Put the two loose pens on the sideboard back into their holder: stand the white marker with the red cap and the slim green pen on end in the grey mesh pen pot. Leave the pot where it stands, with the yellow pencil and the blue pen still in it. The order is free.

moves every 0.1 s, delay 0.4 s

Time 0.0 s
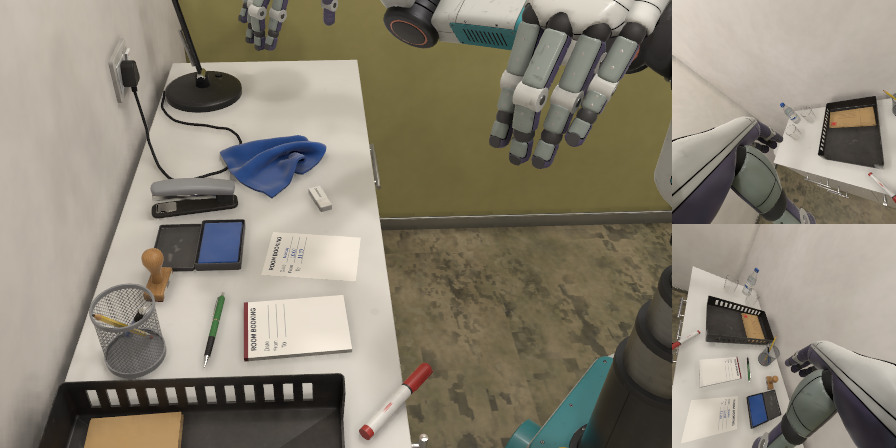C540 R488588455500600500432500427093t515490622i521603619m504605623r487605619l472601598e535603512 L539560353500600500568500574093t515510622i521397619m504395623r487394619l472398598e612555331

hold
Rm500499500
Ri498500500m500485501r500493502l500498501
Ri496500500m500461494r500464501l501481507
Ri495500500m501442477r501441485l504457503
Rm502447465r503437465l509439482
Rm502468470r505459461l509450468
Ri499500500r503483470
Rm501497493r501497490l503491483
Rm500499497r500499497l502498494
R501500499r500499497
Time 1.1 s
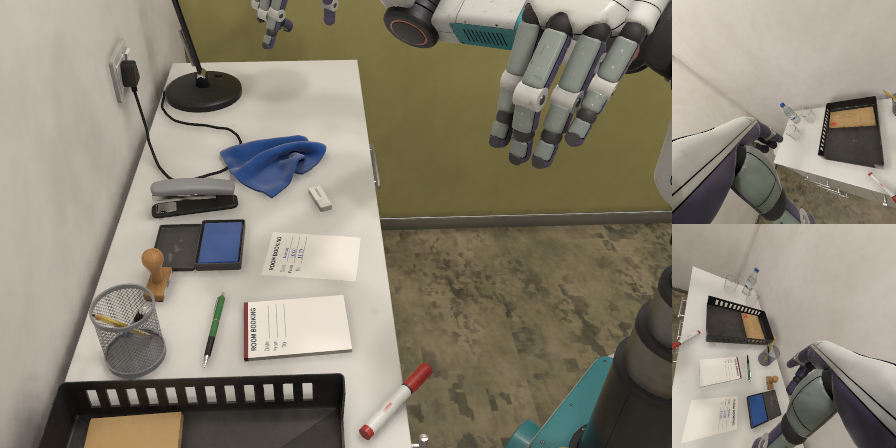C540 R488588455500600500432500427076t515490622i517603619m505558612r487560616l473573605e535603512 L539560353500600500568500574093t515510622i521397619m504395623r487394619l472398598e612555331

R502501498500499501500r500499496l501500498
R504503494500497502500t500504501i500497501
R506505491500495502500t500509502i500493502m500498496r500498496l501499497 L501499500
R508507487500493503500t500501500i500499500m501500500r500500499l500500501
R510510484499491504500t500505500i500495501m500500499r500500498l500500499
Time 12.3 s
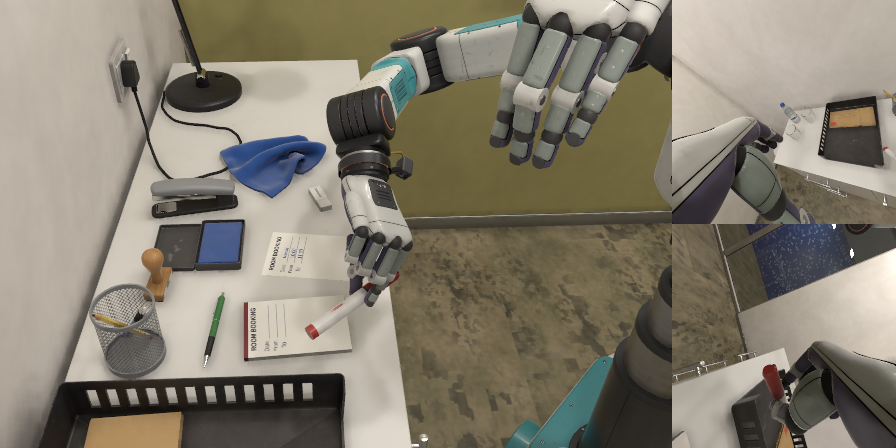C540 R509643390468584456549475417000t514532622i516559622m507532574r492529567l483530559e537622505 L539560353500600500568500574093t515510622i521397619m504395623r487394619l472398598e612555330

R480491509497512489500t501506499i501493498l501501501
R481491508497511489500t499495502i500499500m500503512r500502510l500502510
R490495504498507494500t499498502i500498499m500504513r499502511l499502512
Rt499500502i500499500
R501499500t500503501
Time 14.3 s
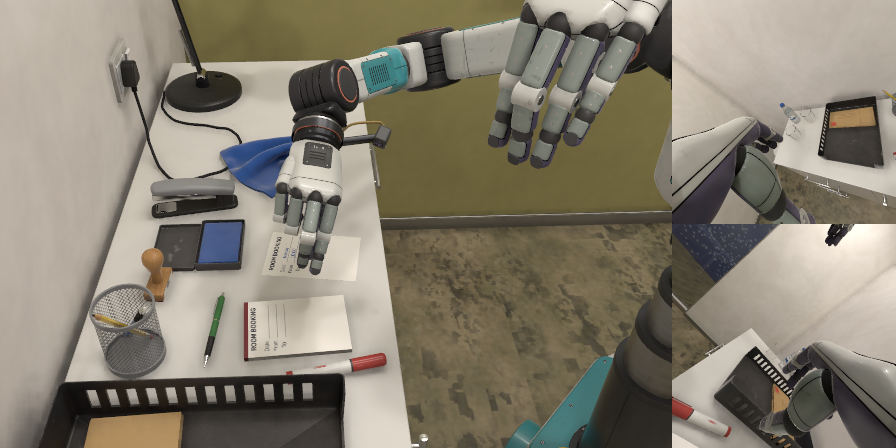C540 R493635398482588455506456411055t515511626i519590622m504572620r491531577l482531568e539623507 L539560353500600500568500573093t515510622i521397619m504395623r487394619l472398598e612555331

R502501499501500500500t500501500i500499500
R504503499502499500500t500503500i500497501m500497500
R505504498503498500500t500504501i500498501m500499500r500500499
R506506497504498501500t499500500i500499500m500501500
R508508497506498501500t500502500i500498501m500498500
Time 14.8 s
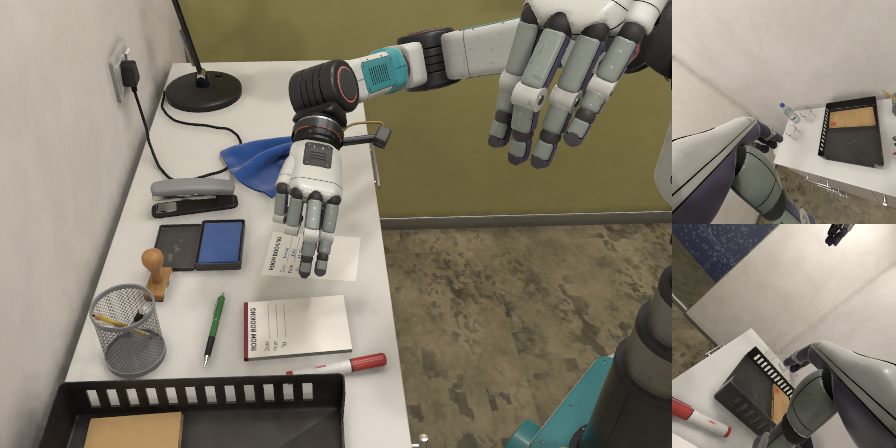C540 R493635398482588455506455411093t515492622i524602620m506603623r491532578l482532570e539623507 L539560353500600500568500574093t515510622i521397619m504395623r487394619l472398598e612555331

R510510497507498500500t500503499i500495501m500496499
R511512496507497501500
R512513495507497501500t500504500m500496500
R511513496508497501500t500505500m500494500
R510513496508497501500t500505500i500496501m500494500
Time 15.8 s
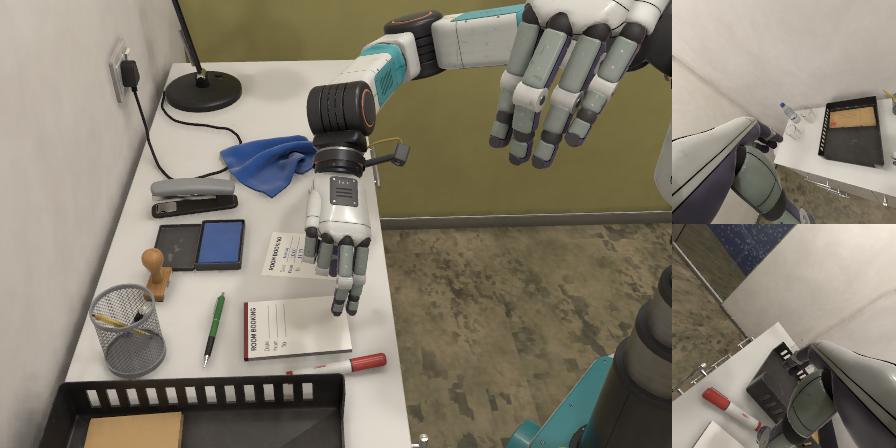C540 R501645395483595473514475404080t515500622i524595621m506595623r491532578l482532570e533616505 L539560353500600499568500574093t515510622i521397619m504395623r487394619l472398598e612555330

R507515497507497500500i500495500m500495500
R506516497507497501500t500504500i500496500m500495500
R506516497506497501500i500496500m500495500
R505516498504498501500t499504500i500496500m500496500
R504516499502499500500t499504500i500496500m500496500
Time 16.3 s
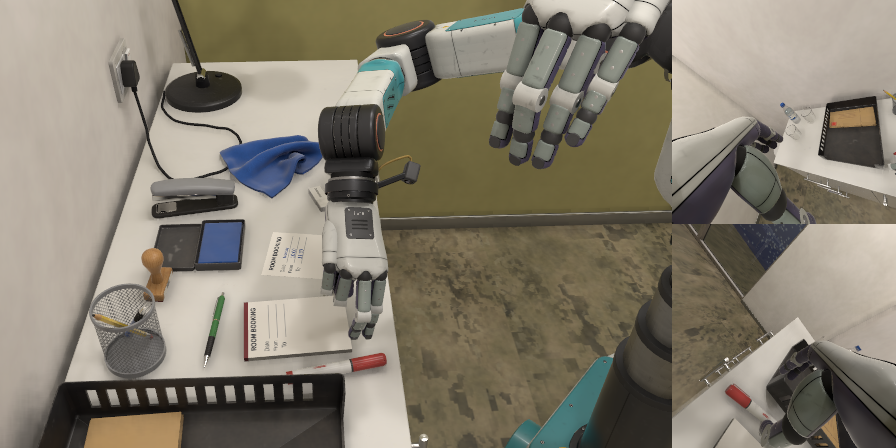C540 R506655393484598487520490402064t515507622i523585623m506586623r491532578l482532570e530618499 L539560353500600499568500574093t515510622i521397619m504395623r487394619l472398598e612555330

R504514499t500505500i500496500m500496500
R503511499t500504500i500496500m500496500
R502509500t500505500i500496500m500496500
R501506500t500507500i500495500m500495500
R501504500t500503500
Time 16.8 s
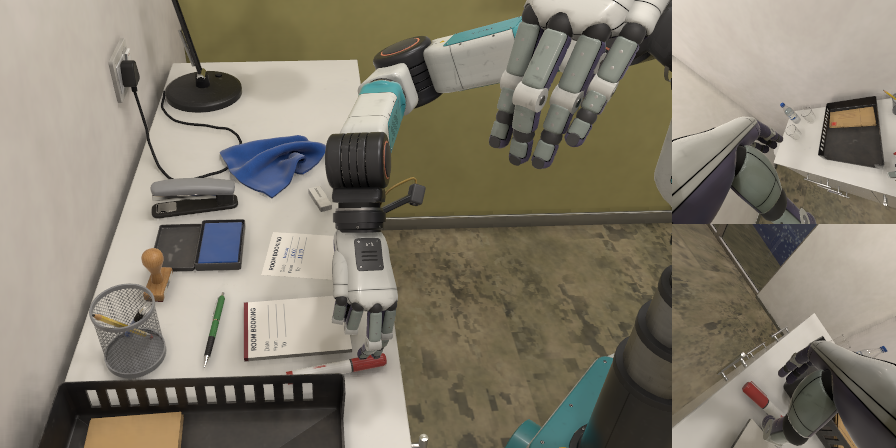C540 R509664392483598496524500403052t515512622i523579623m506579623r491532578l482532570e530623494 L539560353500600500568500574093t515510622i521397619m504395623r487394619l472398598e612555330

Rt500502500
R500500500t500503500
Rt500503499m500499500
Rt500501500i500501500m501500500
R500500500t500501500 L499500499
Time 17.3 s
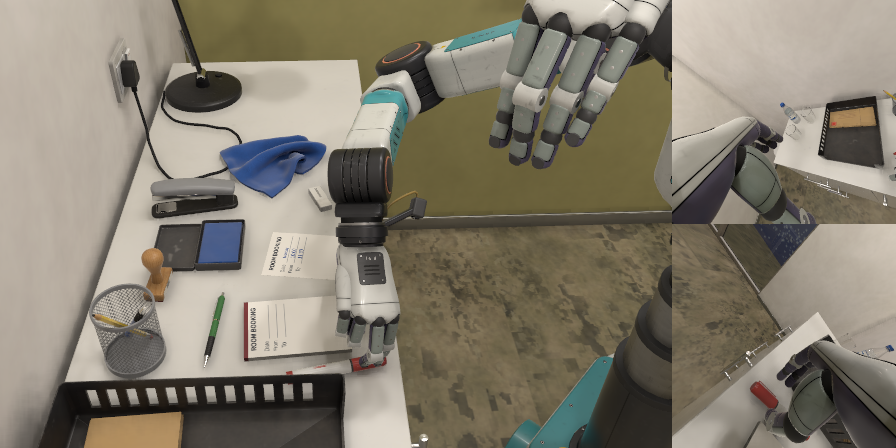C540 R510669392483599496524500403038t515519622i523572623m506573623r491532578l482532570e531625494 L539560353500600500568500574093t515510622i521397619m504395623r487394619l472398598e612555330

R500499499t500505500i500498500m500498500r500499499l501500500 L499500498
R500499499t500502500i500499500m500501500r500499500
R500501500i501500500l500500501
R500502500i500501500l500500501
R501504501t500499500r500500499 L501499501
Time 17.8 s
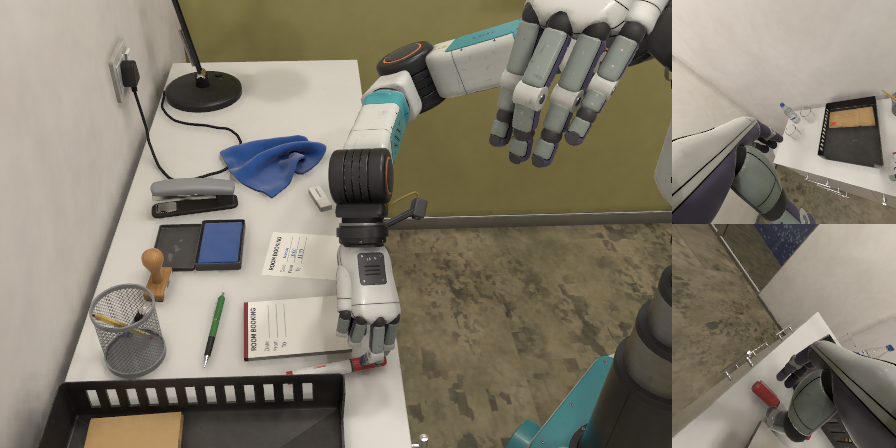C540 R510669392483598496524500403035t515521622i523572623m507571623r491532578l482532570e531625495 L539560353500600500568500574093t515510622i521397619m504395623r487394619l472398598e612555331

R501506501501500499500
R501508500
R500509499500500499500
R500510499500500499500
R500509500500500499500
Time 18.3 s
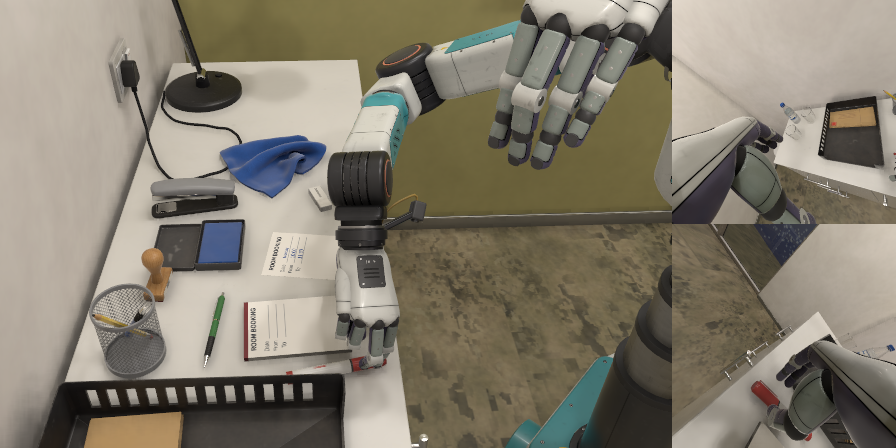C540 R510670392483598496524500403034t515524622i524572623m506572623r491531579l482532570e531626494 L539560353500600500568500574093t515510622i521397619m504395623r487394619l472398598e612555331

R500507500500500499500
R500506500
R500504500
hold
hold
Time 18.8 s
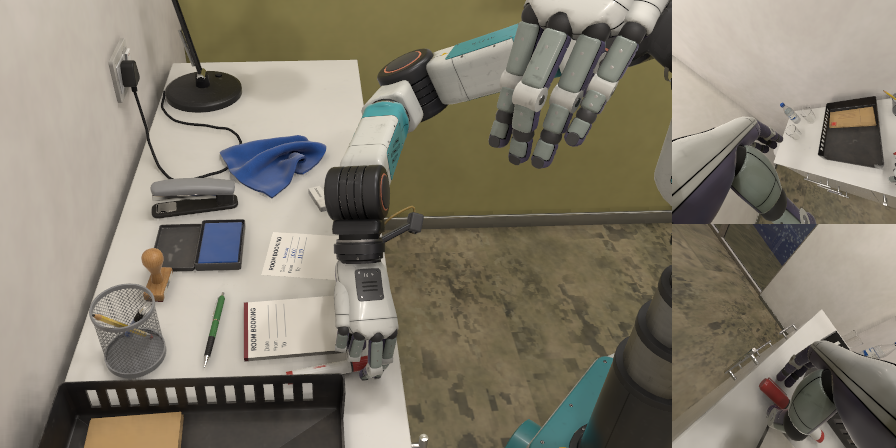C540 R510675391485599497524500403034t515523622i523572623m506572623r491531578l482532570e532628493 L539560353500600500568500574093t515510622i521397619m504395623r487394619l472398598e612555331

R500502502498500496500
R499501503497500493500t500504500i500497500m500496500
R499502502498500495500
R500502501i500497500m500496500
Rt500504500i500496500m500496500
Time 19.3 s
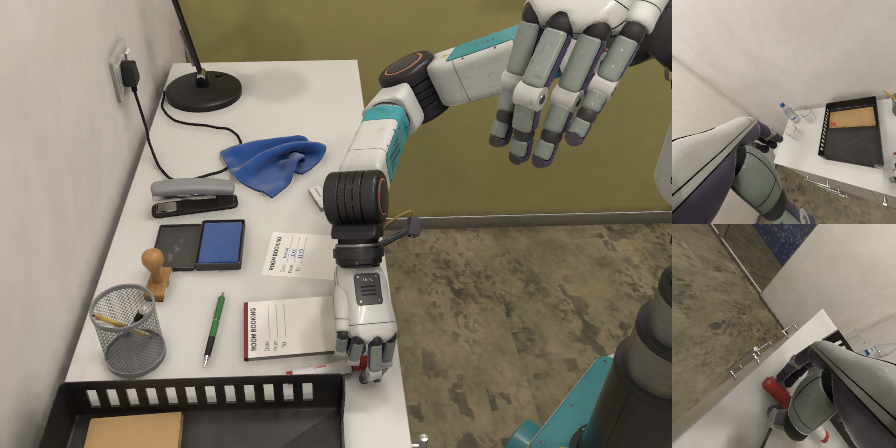C540 R510676391487599496524499403034t515523622i523572623m506572623r491531578l482532570e532629493 L539560353500600500568500574093t515510622i521397619m504395623r487394619l472398598e612555331

Rm500496500
Ri500496500m500496500
Rt500504500i500496500m500495500
Rt500505500i500496500m500496500
Ri500496500m500495500
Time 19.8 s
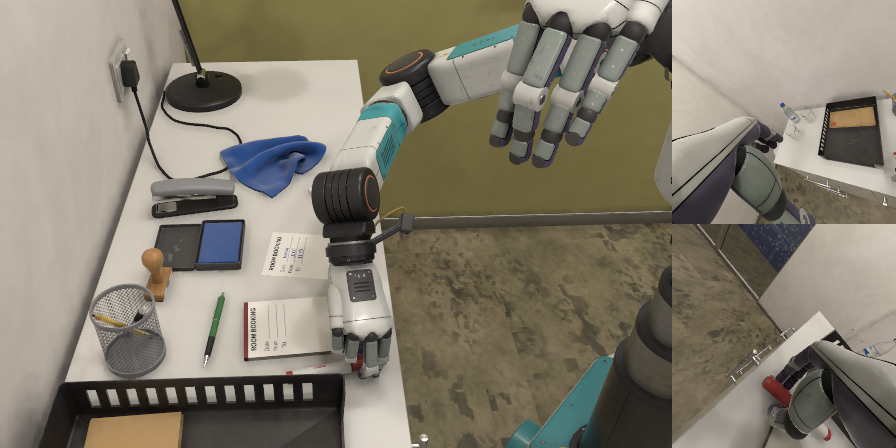C540 R510676392492599494524496403027t515525622i523567623m506567623r491531578l482532570e533629493 L539560353500600500568500574093t515510622i521397619m504395623r487394619l472398598e612555331

Rt501505500i500496499m500495500 L500500500
Rt501506500i500496499m500495500
Rm500495500
Rt501501500i501500500m500501500
hold
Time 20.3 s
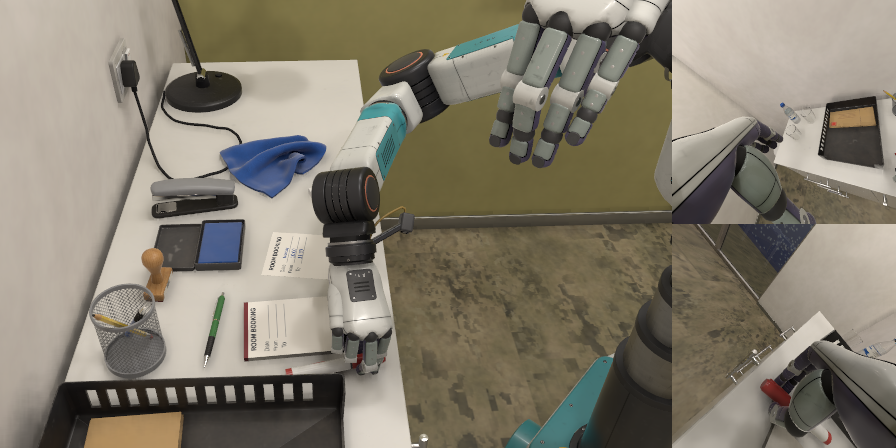C540 R510676392492600494524496403018t514528622i523562623m506560623r491531578l482532570e533629493 L539560353500600500568500574093t515510622i521397619m504395623r487394619l472398598e612555331

hold
hold
Ri499500500
Rt501507499i499502501m500497499l501500500
Rt501512497i499500500m499495498r500499496l501500497
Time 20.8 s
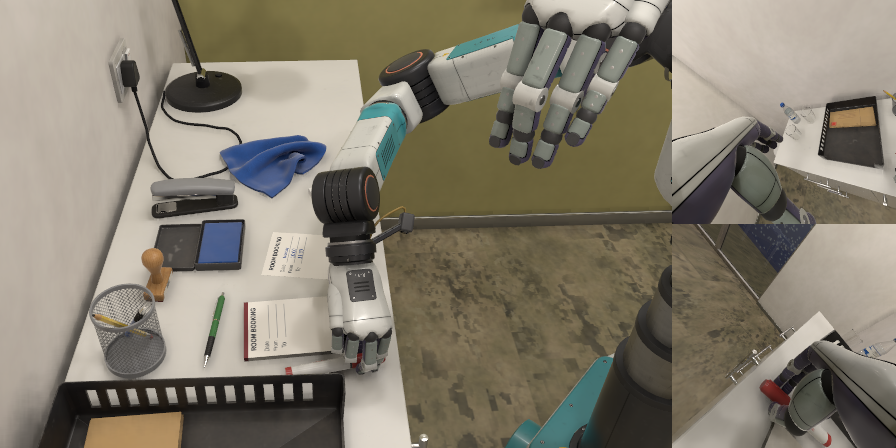C540 R510676392492599494524496403017t515528622i524560622m507560623r491531578l482532570e533629493 L539560353500600500568500574093t515510622i521397619m504395623r487394619l472398598e612555331

Rl502499496
Rt501511497i500497499m499494498r500499496
Rr500499496l502500496
Rr500499496l501499496
Rr500499496
Rr500499496l501499496
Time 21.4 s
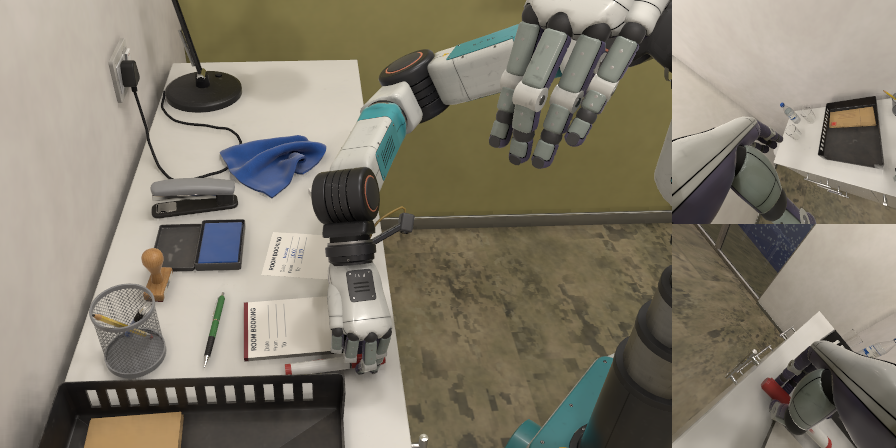C540 R510676392492599494524496403014t515531622i523561623m506559623r491531576l482532568e533629493 L539560353500600500568500574093t515510622i521397619m504395623r487394619l472398598e612555331

Rr500499496l501500496
hold
R501502500r500499496l500500498
hold
R501500500t501509497r500500496l500501498
R501498500
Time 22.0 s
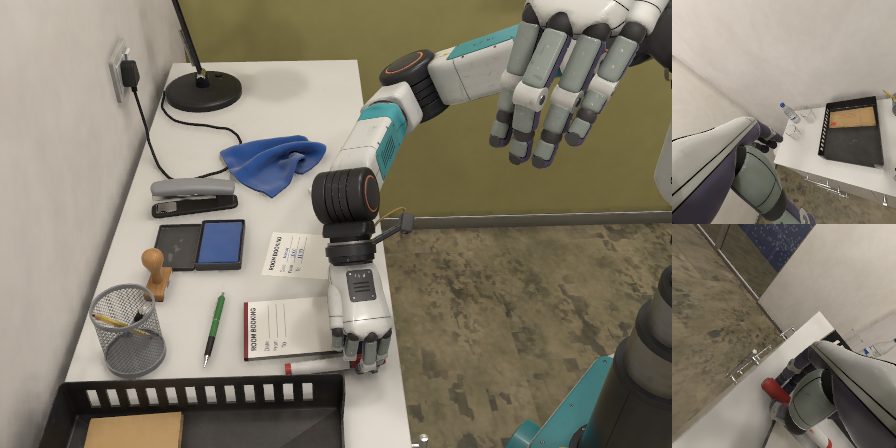C540 R510676392492599494524496403014t515531622i524561622m506559623r492529570l484530561e533629493 L539560353500600500568500574093t515510622i521397619m504395623r487394619l472398598e612555331

R501495500
R501492501m500494497r500500497
R500491501
R500492500
R500494499
R500495500
R500496500
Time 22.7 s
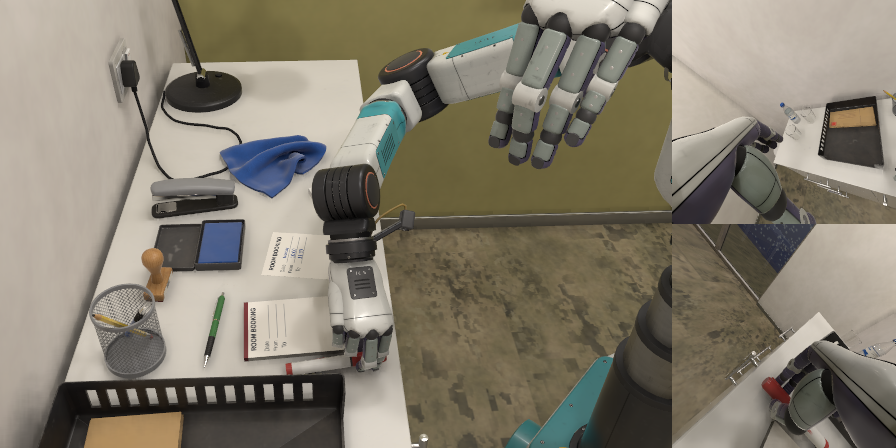C540 R510674392492599493524495403014t515531622i524561622m506559623r492528565l483531556e532628494 L539560353500600500568500574093t515510622i521397619m504395623r487394619l472398598e612555331

hold
R501499500
Rt499509498i499497500r500501498
hold
hold
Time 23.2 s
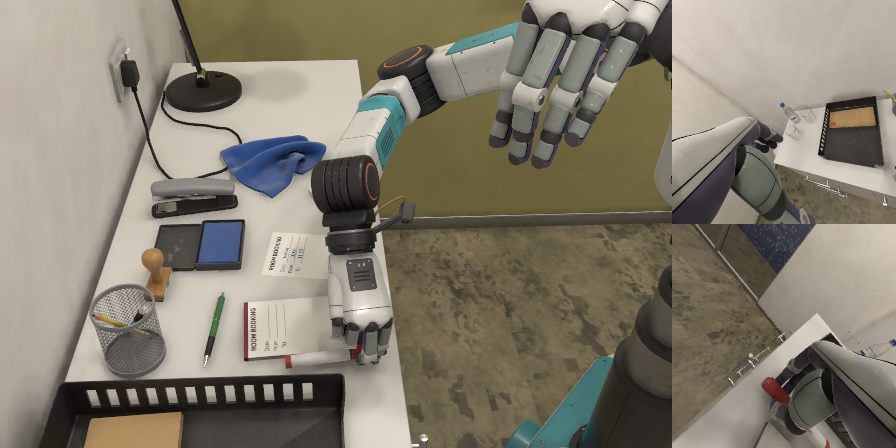C540 R510671392493600493524495403014t515531622i524561622m506559623r492528564l483531556e532627494 L539560353500600500568500574093t515510622i521397619m504395623r487394619l472398598e612555331

hold
R501500499
hold
R501499499
hold
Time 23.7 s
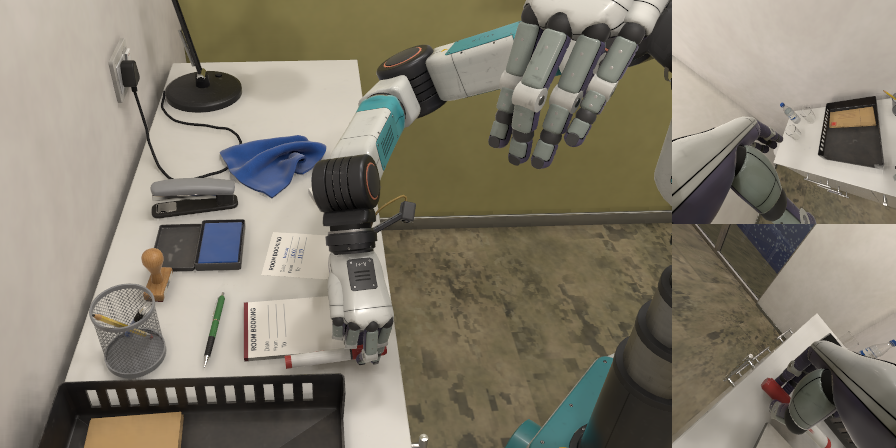C540 R510671392493600493524495403014t514531622i523561623m506559623r492529564l483531556e532627494 L539560353500600500568500574093t515510622i521397619m504395623r487394619l472398598e612555331

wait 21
R501499500
R501497500
R500495500
R499493501
R499491501
R499489501
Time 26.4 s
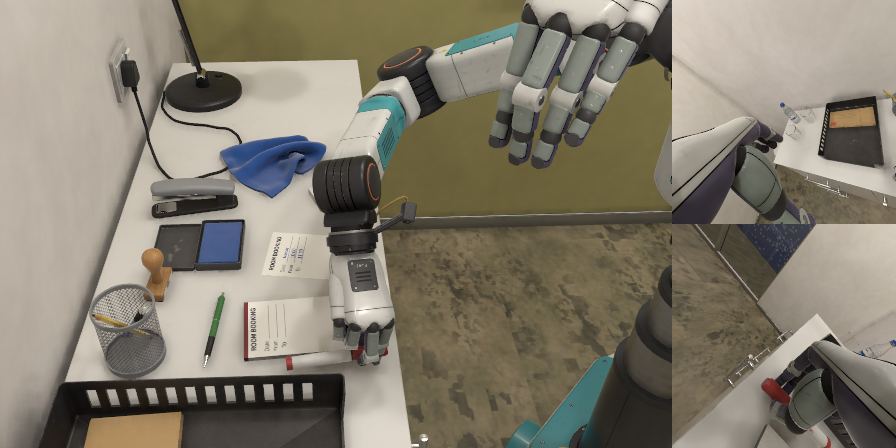C540 R510671392493600493524495403014t514531622i523560622m506559623r492529564l483531556e532627494 L539560353500600500568500574093t515510622i521397619m504395623r487394619l472398598e612555331

R498486502
R496485503
R495483503
R493481503
R492481503
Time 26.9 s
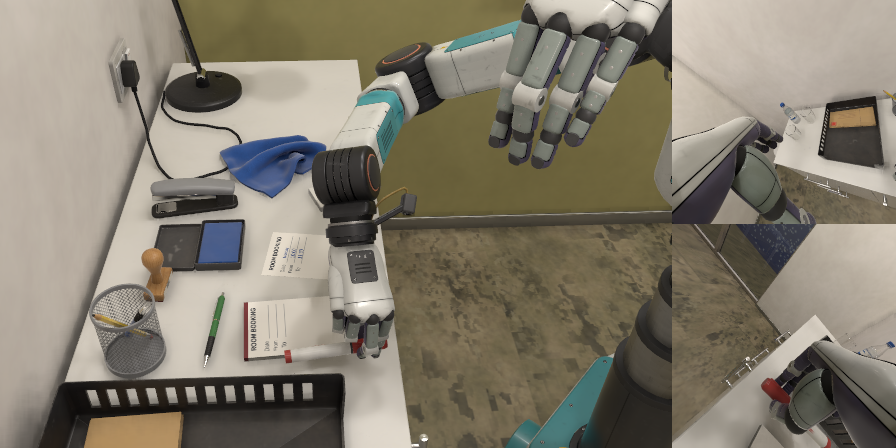C540 R510667392492599493524495403014t514531622i523560622m506559623r492529564l483531556e531625494 L539560353500600500568500574093t515510622i521397619m504395623r487394619l472398598e612555331

R491483504
R490483504499501498500
R489483505497503496500
R488483506496506494500
R488484506495508492500
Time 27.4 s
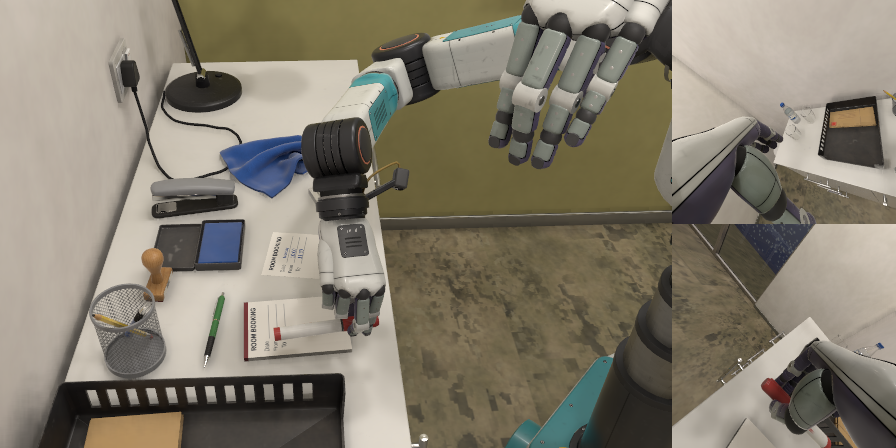C540 R507659393492599493524495403014t514531622i523560622m506559623r492529564l483531556e529621495 L539560353500600500568500574093t515510622i521397619m504395623r487394619l472398598e612555331

R487485505494508491500
R486486505494508491500
R485486506494508491500
R484486507495508492500
R484487506495508492500
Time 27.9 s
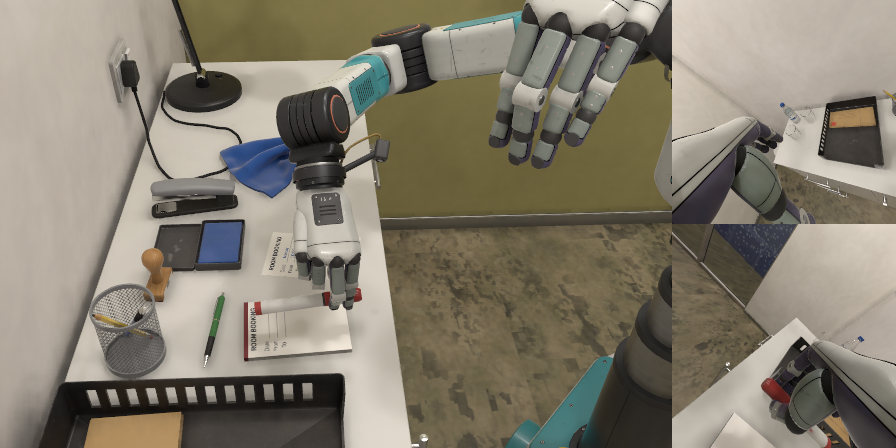C540 R501649396501599488515488402014t514531622i523560622m506559623r492529564l483531556e528617497 L539560353500600500568500574093t515510622i521397619m504395623r487394619l472398598e612555331

R485488505494509491500
R485489505494509491500
R484489506494508491500
R483488506494508491500
R483489505495508491500
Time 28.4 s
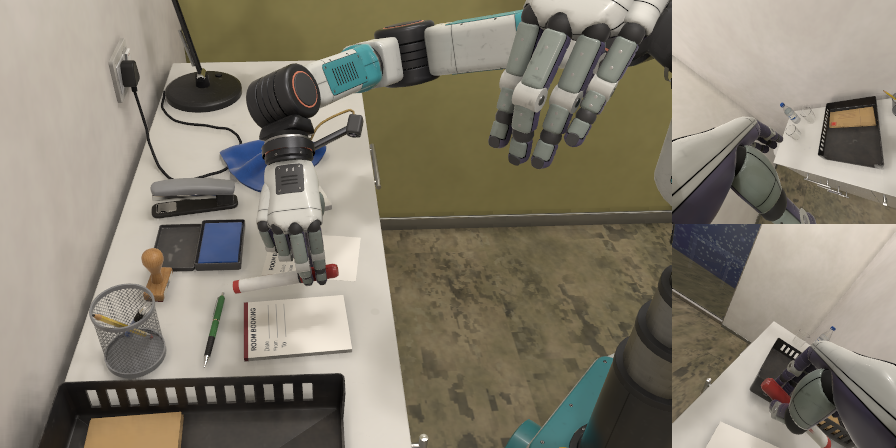C540 R493641399514596475497476403014t514531622i523560622m506559623r492529564l483531556e529616499 L539560353500600500568500574093t515510622i521397619m504395623r487394619l472398598e612555331

R483490505495508491500
R484490504495508492500
R491494502496505496500
R498498501
R500500500500500500500
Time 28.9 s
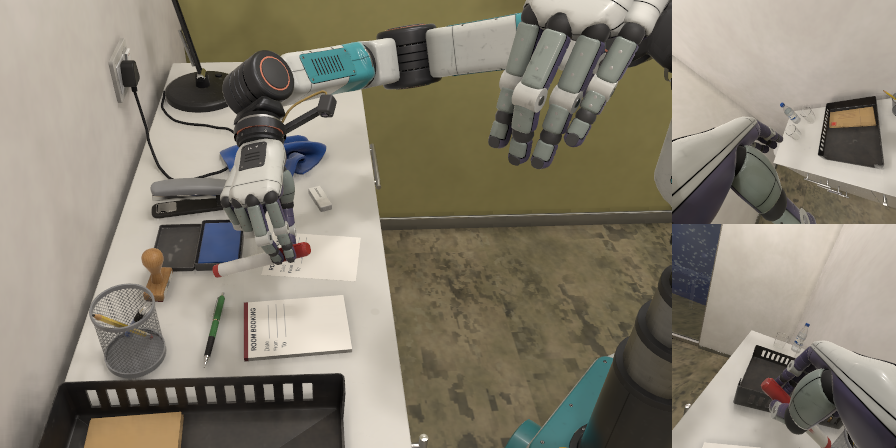C540 R484635401526589462476467409014t514531622i523560622m506559623r492529564l483531556e530618499 L539560353500600500568500574093t515510622i521397619m504395623r487394619l472398598e612555331

R500499500
hold
R500499501500501500500
R493496503498504496500
R486492504495506493500
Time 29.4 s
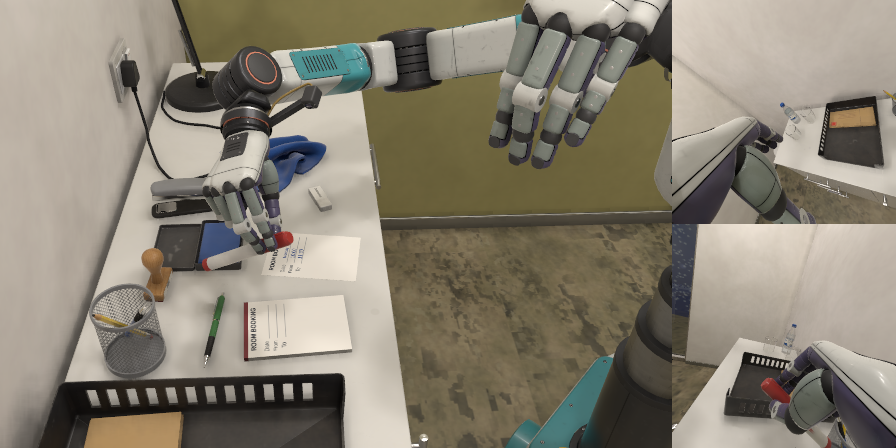C540 R480632402529584455467464413014t514531622i523560622m506559623r492529564l483531556e530619498 L539560353500600500568500574093t515510622i521397619m504395623r487394619l472398598e612555331

R482491505494508491500
R482491505494508491500
R482491504494508491500
R482493504494509491500
R482494503495509491500
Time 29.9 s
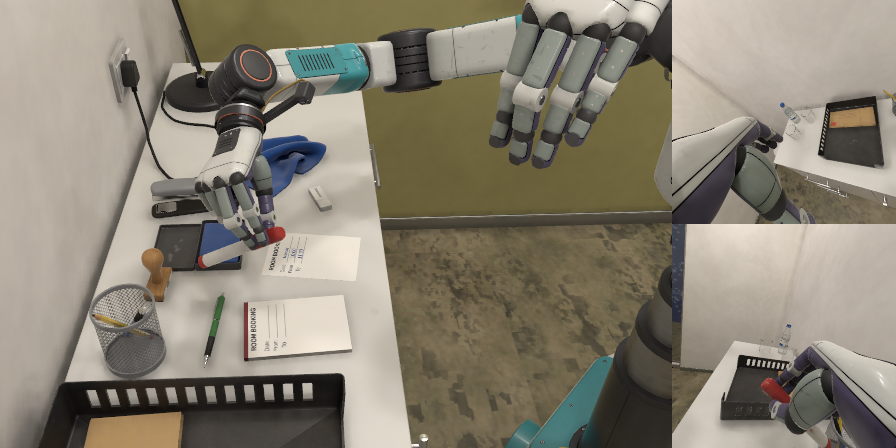C540 R477631403530582452462464415014t514531622i523560622m506559623r492529564l483531556e530619497 L539560353500600500568500574093t515510622i521397619m504395623r487394619l472398598e612555331

R482493503495508492500
R482493503494508492500
R482494502494508491500
R481495502494508491500
R481495501494509491500
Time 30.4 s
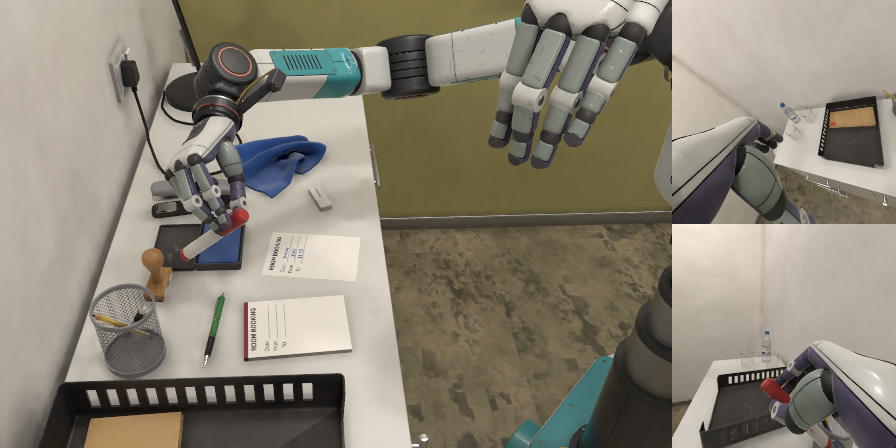C540 R466626405535569436441463428014t514531622i523560622m506559623r492529564l483531556e529621495 L539560353500600500568500574093t515510622i521397619m504395623r487394619l472398598e612555331

R481495501494509491500
R481495501494508492500e497498495
R481496500495508492500e496498494
R481496499495509491500e497500493
R482497498494509491500
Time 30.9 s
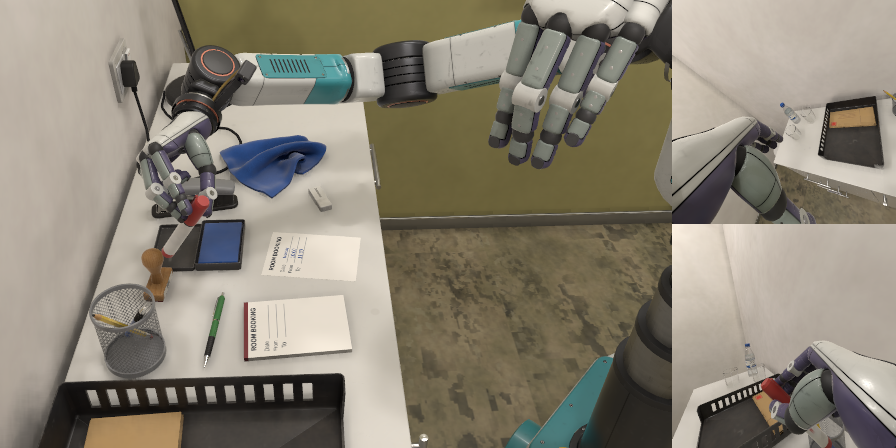C540 R457622405535556425427466441014t514531622i523560622m506559623r492529564l483531556e527622491 L539560353500600500568500574093t515510622i521397619m504395623r487394619l472398598e612555331

R482498498494508492500
R481499497494509492500
R482500496495509491500
R483501495495508491500
R482501494494508491500
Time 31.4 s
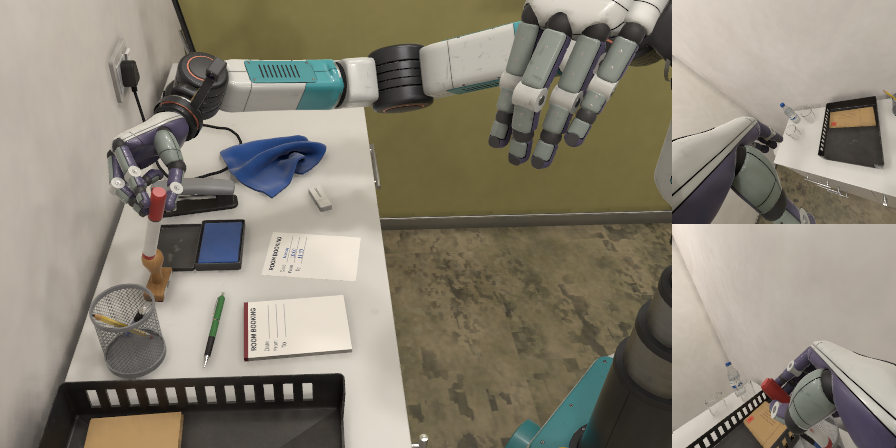C540 R445619405530540413412475459014t514531622i523560622m506559623r492529564l483531556e525622487 L539560353500600500568500574093t515510622i521397619m504395623r487394619l472398598e612555331

R483503493494509491500
R484504492495508492500
R486505491497505495500
R488505491
R491505492
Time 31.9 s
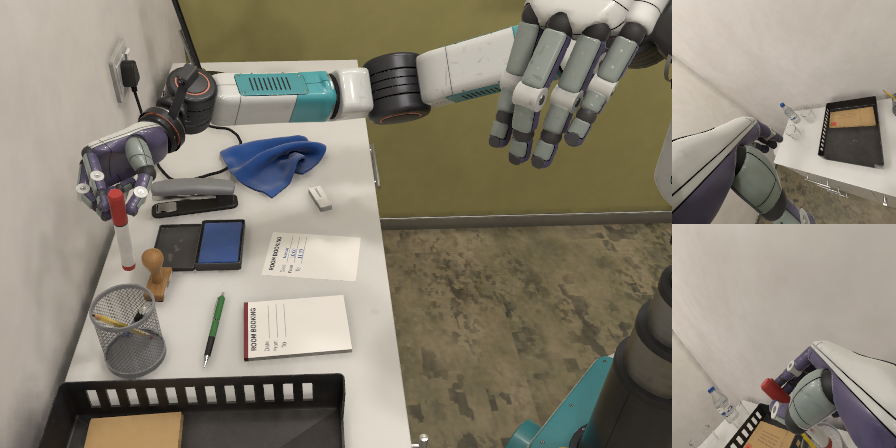C540 R434619402521525406404487475014t514531622i523560622m506559623r492529564l483531556e523623480 L539560353500600499568500574093t515510622i521397619m504395623r487394619l472398598e612555331

R494504493
R497504493
R498504495
R499503497
R499502499
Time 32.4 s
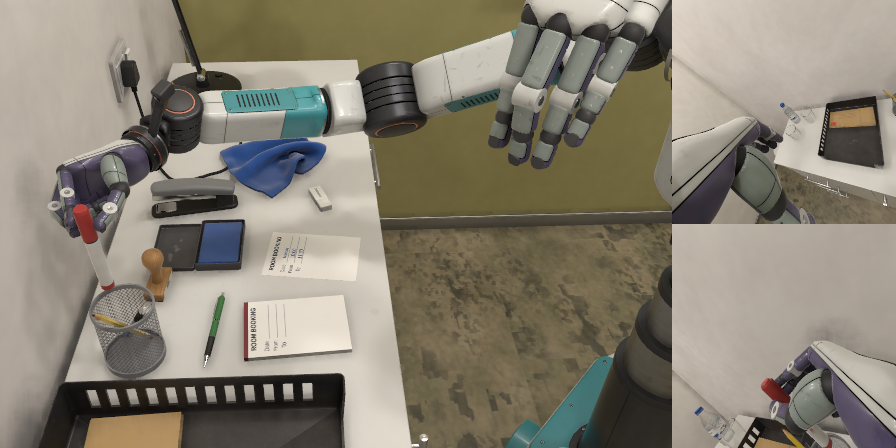C540 R426622397516519403402494483014t514531622i523560622m506559623r492529564l483531556e521623471 L539560353500600500568500574093t515510622i521397619m504395623r487394619l472398598e612555331

hold
hold
hold
hold
R500500500
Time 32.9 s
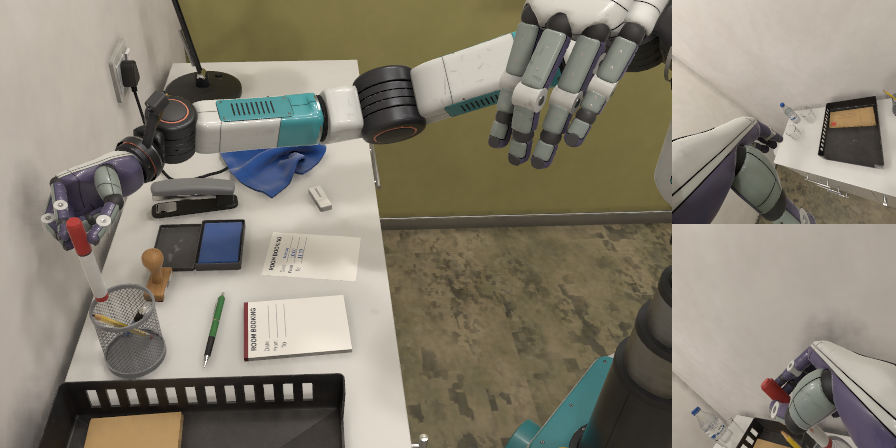C540 R425624395516519403402494483014t514531622i523560622m506559623r492529564l483531556e520622467 L539560353500600500568500574093t515510622i521397619m504395623r487394619l472398598e612555331

R500501500
R501503500
R501506500
R501508500
R501510500
R501513500
R501515500
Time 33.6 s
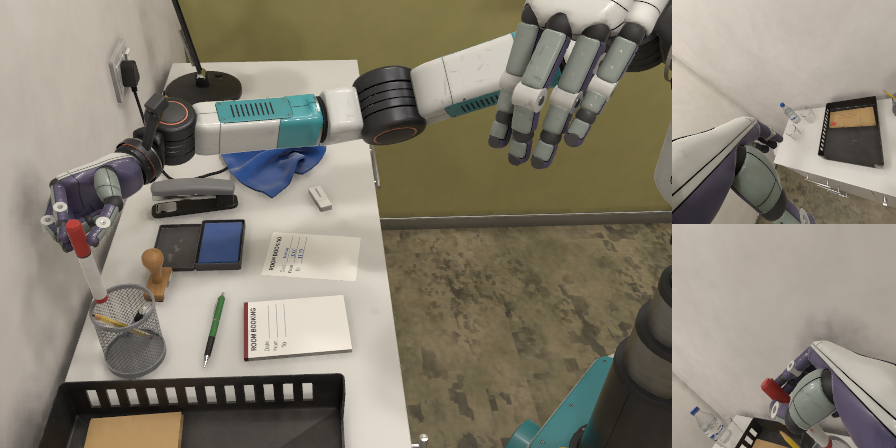C540 R425625395515519403402494483014t514531622i523560622m506559623r492529564l483531556e520623467 L539560353500600500568500574093t515510622i521397619m504395623r487394619l472398598e612555331

R501515500
R501514501
R500515501
R500515501
R501514501
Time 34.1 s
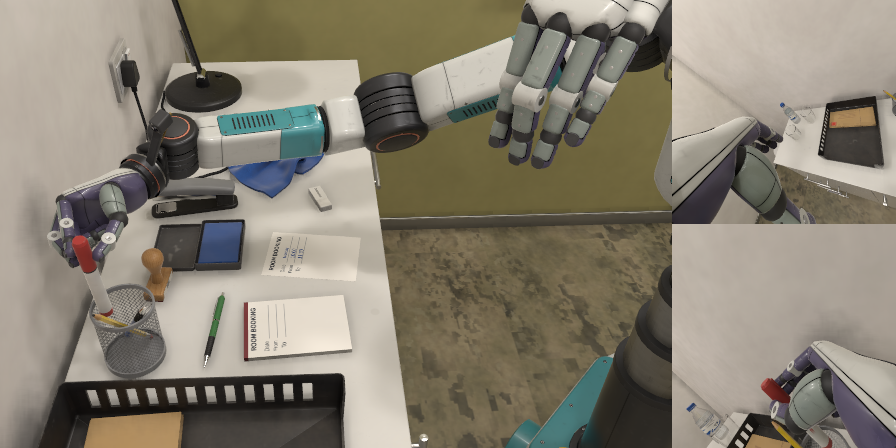C540 R425631395515519403402494483014t514531622i523560622m506559623r492529564l483531556e520625465 L539560353500600500568500574093t515510622i521397619m504395623r487394619l472398598e612555331

R501514501
R500512501
R500510501
R501509501
R501506501
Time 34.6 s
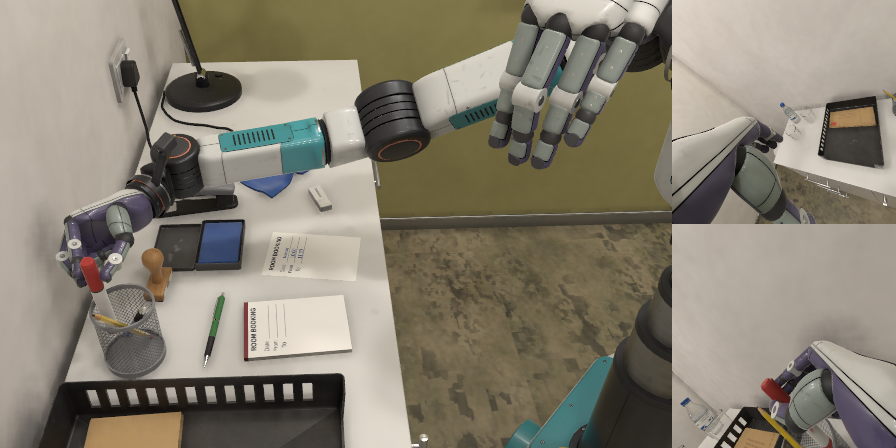C540 R425640395515519403402494483014t514531622i523560622m506559623r492529564l483531556e521626461 L539560353500600500568500574093t515510622i521397619m504395623r487394619l472398598e612555331

R500503501
R500502500
hold
hold
hold
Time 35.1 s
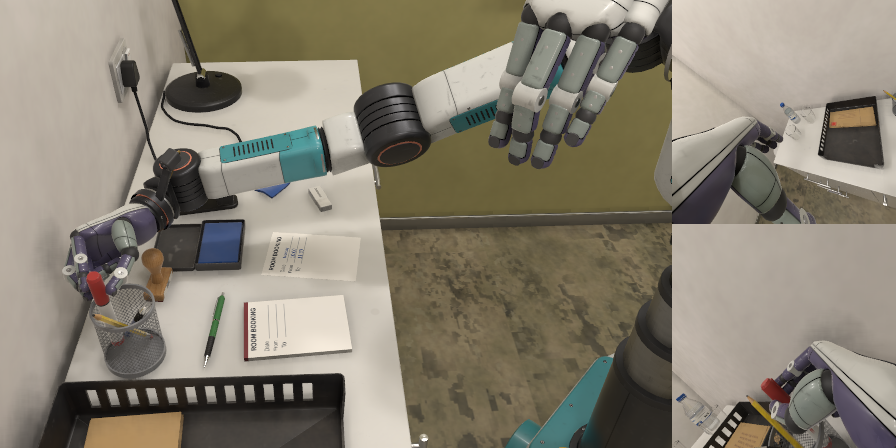C540 R425646396515519403402494483014t514531622i523560622m506559623r492529564l483531556e520625458 L539560353500600500568500574093t515510622i521397619m504395623r487394619l472398598e612555331

R500502501
R501505501
R501504501i499497499m500495498
R500503501
hold
hold
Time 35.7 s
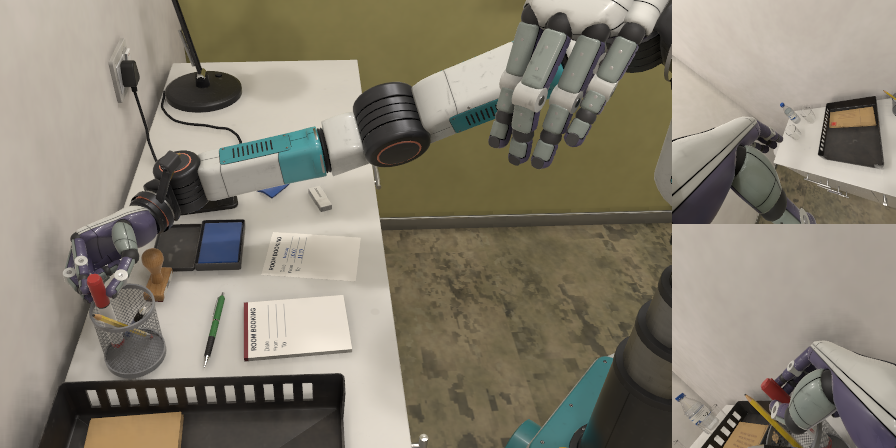C540 R425647396515519403402494483014t514531622i523560622m506559623r492529564l483531556e520625457 L539560353500600500568500574093t515510622i521397619m504395623r487394619l472398598e612555331

hold
Rt500507498i500498500m500496499
Rt500502500i500499500m500499500r500500499
Rt500499500i500501500m500501500r500500501l500500501
Rr499500500l499500500
